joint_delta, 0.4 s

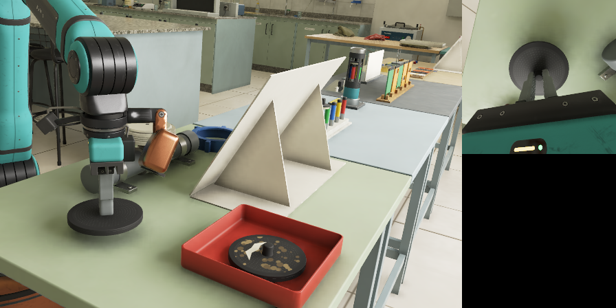R joints 25 12 96 0 71 -71, 704 -299 50, 0 0 -100, -72 69 0, 16. Camera 1183 -813 386, -43 84 -33, 88 47 7

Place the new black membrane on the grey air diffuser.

R498494484500522502484
